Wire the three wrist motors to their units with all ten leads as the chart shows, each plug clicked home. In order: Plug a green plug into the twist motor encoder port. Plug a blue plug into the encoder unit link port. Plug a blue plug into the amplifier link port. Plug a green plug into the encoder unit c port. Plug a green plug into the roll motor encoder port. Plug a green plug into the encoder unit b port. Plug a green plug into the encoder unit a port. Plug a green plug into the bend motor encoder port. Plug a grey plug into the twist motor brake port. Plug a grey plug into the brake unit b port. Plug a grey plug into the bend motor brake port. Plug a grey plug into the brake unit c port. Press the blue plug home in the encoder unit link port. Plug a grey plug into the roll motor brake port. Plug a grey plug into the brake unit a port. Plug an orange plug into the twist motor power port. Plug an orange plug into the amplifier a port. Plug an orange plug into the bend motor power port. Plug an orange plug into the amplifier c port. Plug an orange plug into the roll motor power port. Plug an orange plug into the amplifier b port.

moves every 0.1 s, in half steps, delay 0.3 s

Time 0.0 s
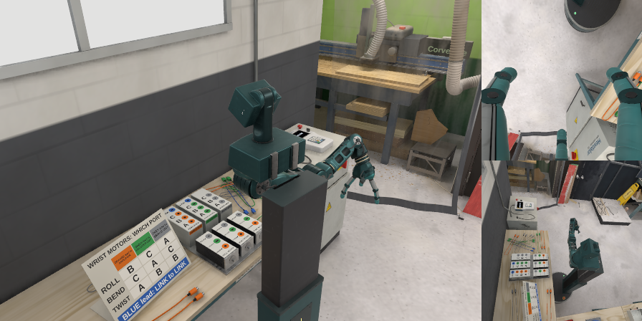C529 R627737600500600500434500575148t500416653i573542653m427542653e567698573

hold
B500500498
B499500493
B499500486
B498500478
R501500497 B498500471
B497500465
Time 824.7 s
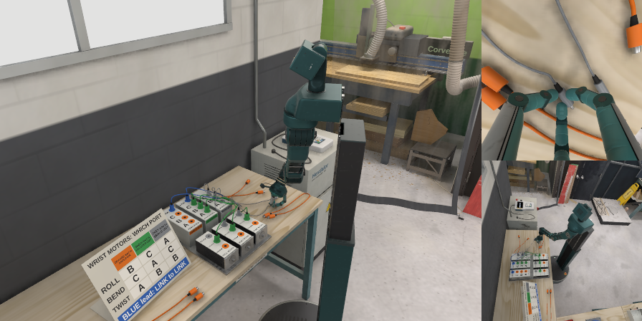C529 R539809682488597519563493577015t500485650i514508651m487508651e554725625

R498502501i494491495m506503498
R498504501i494490495m506503498
R501504502t501503499i493490495m506503499
R501504502t501503499i493490495m506503499
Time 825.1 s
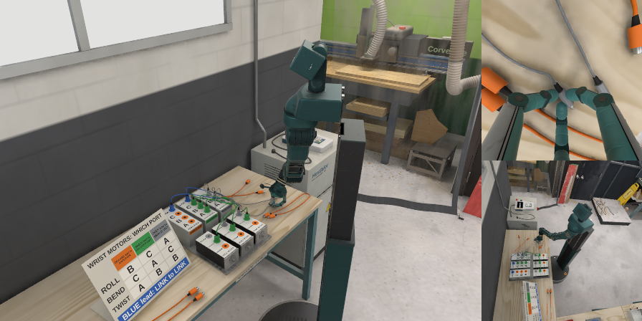C529 R539810683488597519563493577014t500485650i514508651m487508651e554725625

R500500500i493490495m506503499
Rt501504498i493490495m506503498
Rt501504498i492490494m506503498
Ri493490495m506503498
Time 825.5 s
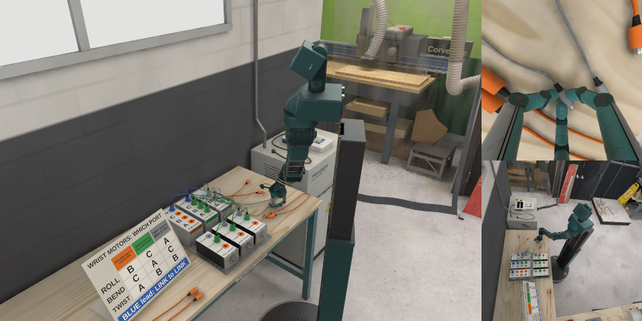C529 R539810683488597519563493577014t500485651i514508651m487507650e554724626

Ri493490495m506503498
Ri494491496m506503499
Rt500502499i495493497m504502499
Rt500501500i498497499m501501500
R502500499t500499500i501500500m499500500
Rt500499500m499501500
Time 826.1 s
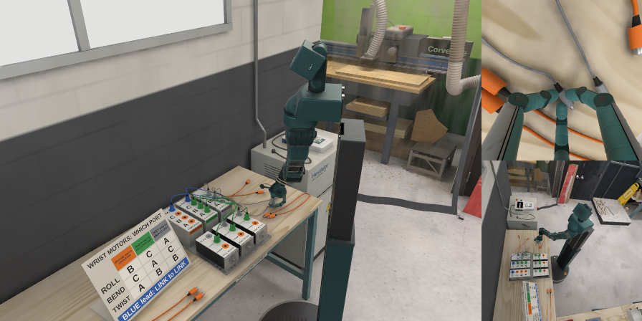C529 R539810683488597519563493577014t500485650i514508651m487508650e554724626

Rt500498500i501501500m498501500
Rt500497500i502501500m497502500
Rt500497500m497502500
Ri502501499
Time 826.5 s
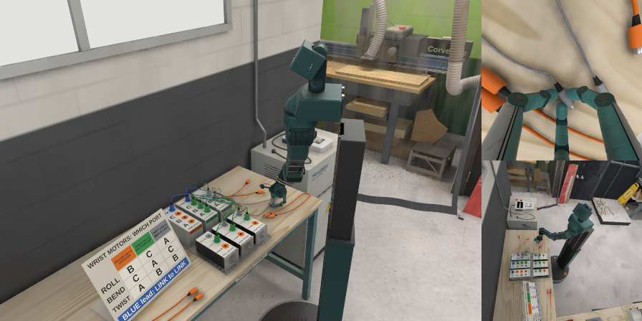C529 R539810683488597519563493577017t500484651i516509651m486508650e554724626

hold
hold
hold
hold
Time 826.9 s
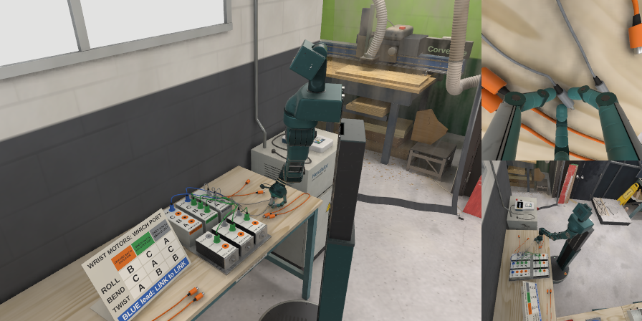C529 R539810683488597519563493577023t500481651i517510651m483510650e554724626

R498498501
R498492501
R500486500
R500482500i500500501
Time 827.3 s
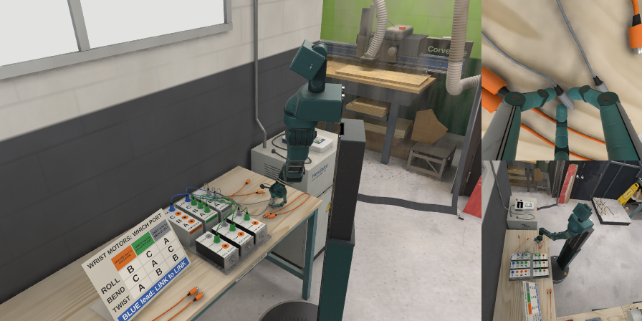C529 R539810683488597519563493577023t500481651i518510650m483510650e554724626

R500482500t500499500
R499482498t500498501i501500501m499501501
R499482498t500497501i502501501m497502501
R500480500t500497501
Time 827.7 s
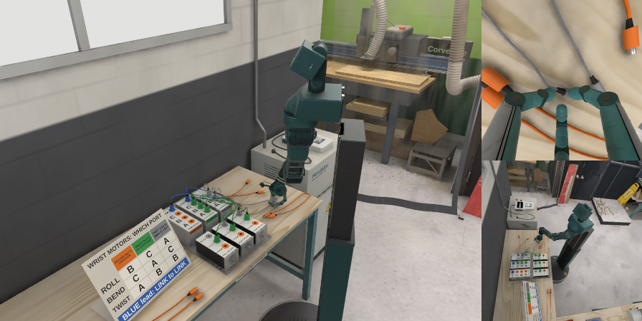C529 R539807683488597519563493577023t500480651i518511651m483510650e554725624

R500482500t500497501i502501501m497502501
R500490500
hold
hold
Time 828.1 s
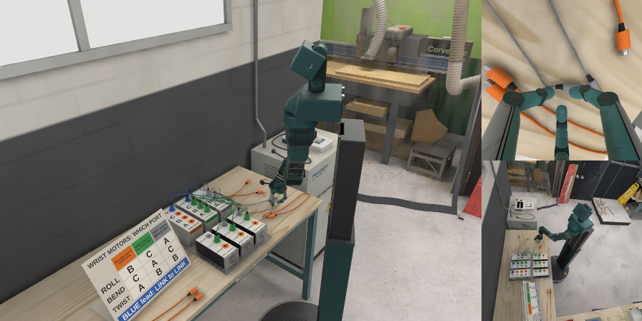C529 R539803683488597519563493577029t500477652i520511652m480511651e554726623

R501502502504504500500i499500500
R500504504511508500500t500504499i495497498m504498499
R498508505515514500500t500502500i498499500m501500500
R495510509520518502500i498499500m501499500
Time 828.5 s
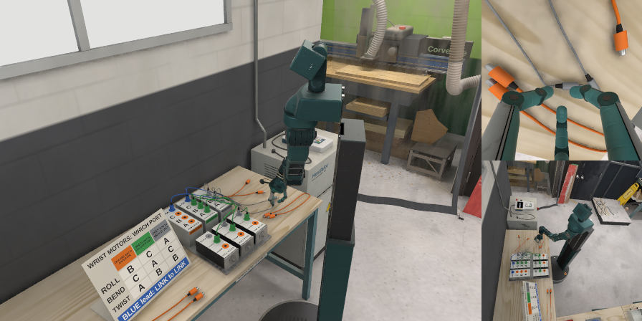C529 R539802683488597519563493577031t500476652i520512652m479512652e554727622

R495510509522520502500t500504499i495497498m505497498
R497506508522520502500t500501500i500500501m500500501
R496504506522520502500t500503499i496498499m504498499
R496506506522520502500t500498501i503502502m498501502
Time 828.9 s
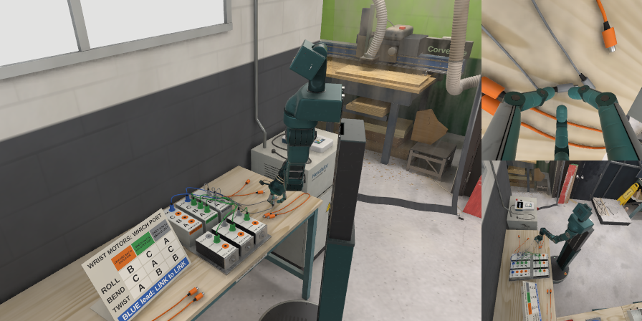C529 R538804685490594532571485568026t500478652i518510652m481511652e554730616

R495504504525520503500
R497502503525520503500i503502501m498501501
R498502501522520502500
R496500502522520502500
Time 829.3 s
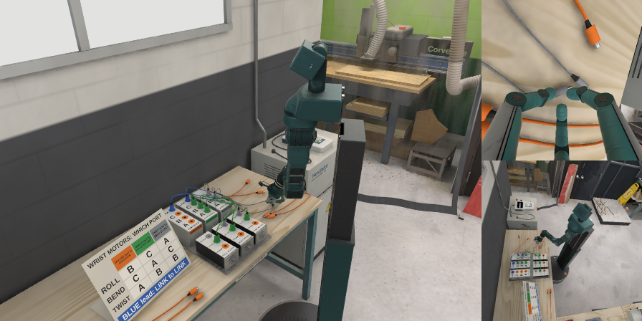C529 R537805687495588548581476554022t500480652i516509652m483510652e553734606

R496500500522520502500
R497498499523520503500
R499498498523520503500
R500496496522518502500
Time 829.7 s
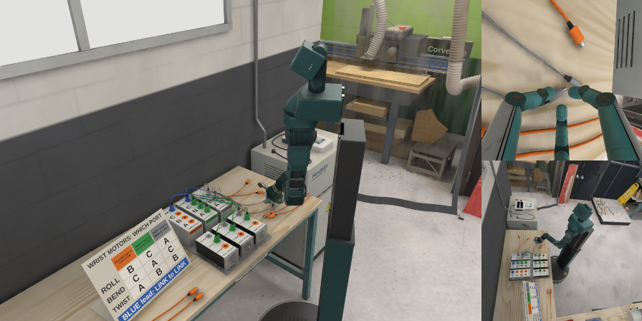C529 R537805688502578562588469536026t500479652i518511653m481511653e552736596

R500496496518514501500
R500498496512510502500
hold
hold
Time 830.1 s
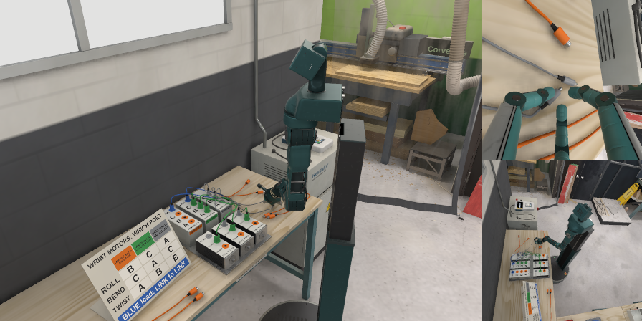C529 R537804687510568573592467519026t500479652i518511653m481511653e552737587

hold
R501502502t500502499i497498499m503498499
R498506501t500505498i493496497m507496497
R498508501t500501499i498499499m502499499
R498508501498498501500t500503499i496497498m504498498
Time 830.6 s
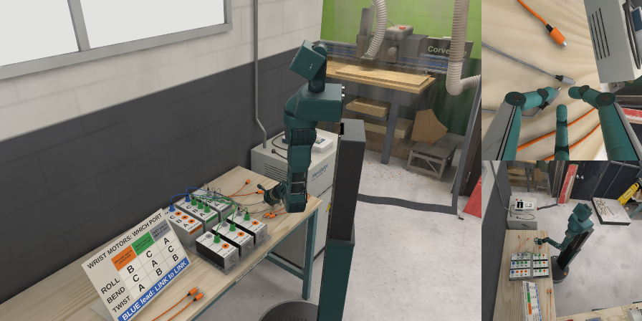C529 R537804687512565575593467515026t500479652i518511653m481511653e552737585

R498508501t500499502i503502502m497502502
R500510500t500501500i499499500m501499500
R500510500t500498501i503502502m497502502
R500508500498500501500i502501501
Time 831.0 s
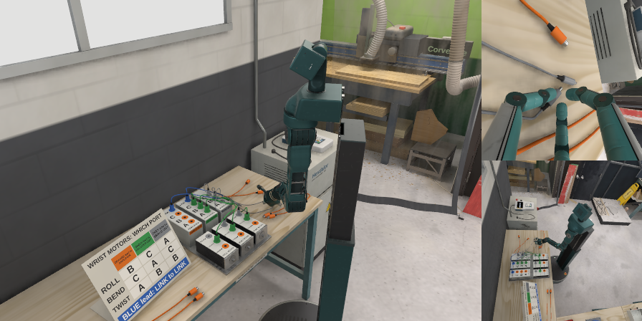C529 R537805687511566575593467515018t500481651i514508651m486508651e552737586

R500506500m498501501
hold
hold
R500500500
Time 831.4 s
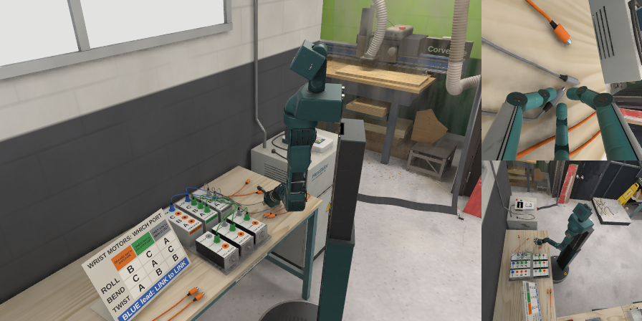C529 R537807687511566574593467516021t500481652i516509652m484509652e552737587

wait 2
R499502498
R498502496499498498500
R498502496
R499502498
R499502498
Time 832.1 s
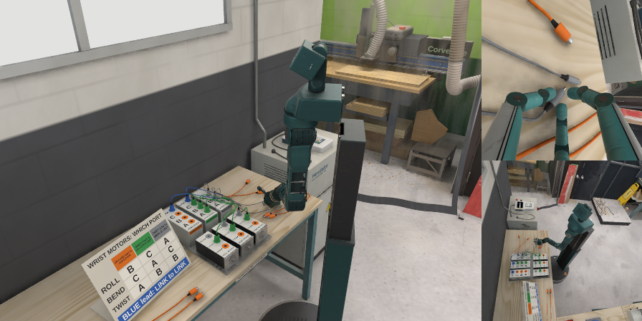C529 R537808687511567574593467516022t500480652i516510653m483510652e552737587

R499502498
hold
hold
hold
hold
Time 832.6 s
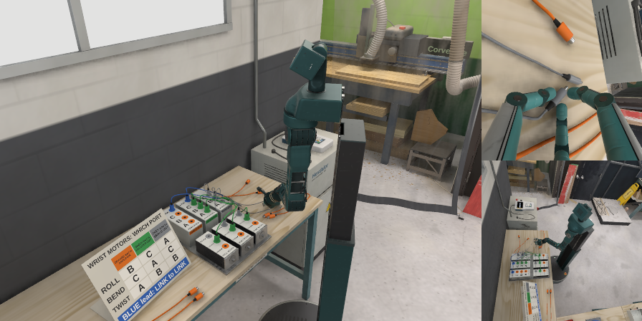C529 R536808687510567574593467517022t500480652i516510653m483510652e552737587

hold
R502502499
hold
R500502500
R500502500
R500502500
R500502500
R500502500
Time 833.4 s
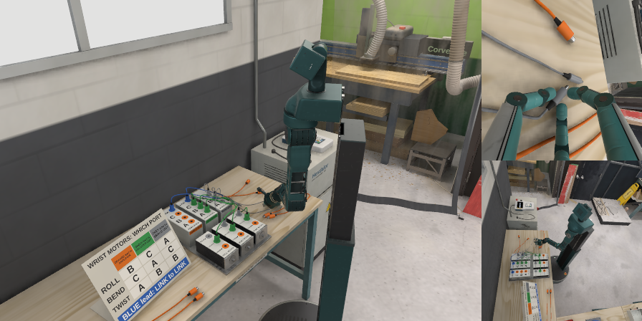C529 R537809687510567574593467517022t500480652i516510653m483510652e552737587

R500502500
R502502499501500502500
R502504499
hold
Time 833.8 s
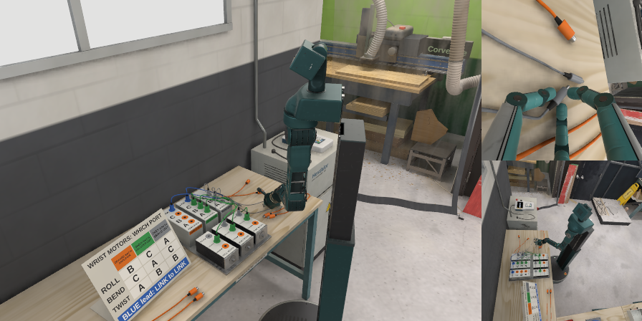C529 R537809687510567574593467517022t500480652i516510653m483510652e552737587

R500500500
Rm498501501
hold
Rm498501501
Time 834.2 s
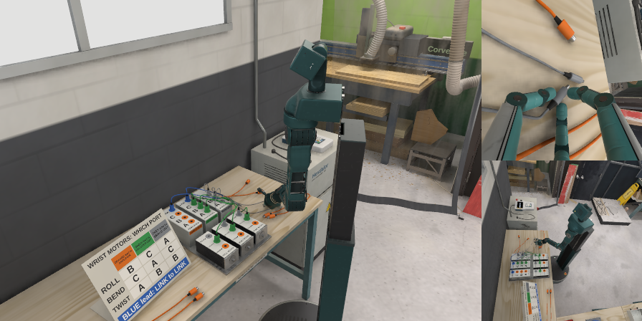C529 R537809686510566574593467517021t500480652i516510653m484509652e552737587

hold
Rm497502501
hold
R500502500
R500504500
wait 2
Rt500502500i498499500m499501501
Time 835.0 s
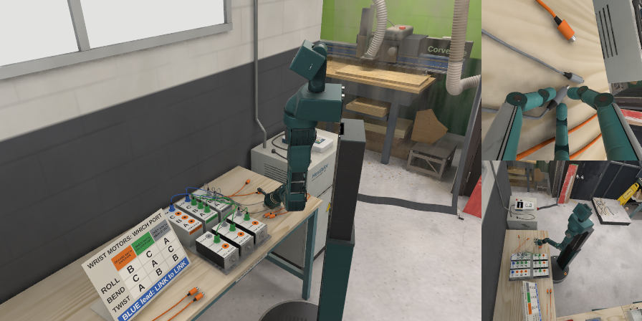C529 R537809686510567574593467517021t500480652i516510653m484509652e552737587

Rt500501500i498499499m500500501
R500506500t500504498i494496497m505497498
Rt500508497i490494495m510494496
Rt500508497i489494495m510494495
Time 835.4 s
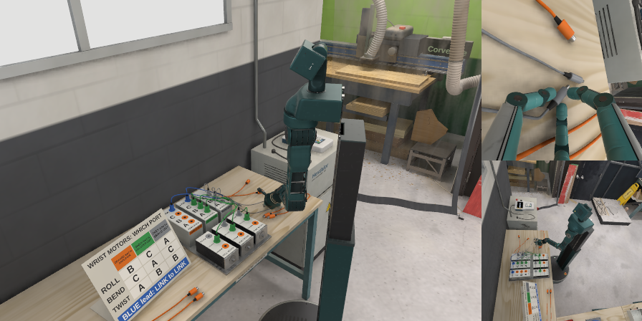C529 R537809686510567574593467517020t500481652i516509653m484509652e552737587

Rt500507497
Rt500507497
hold
hold
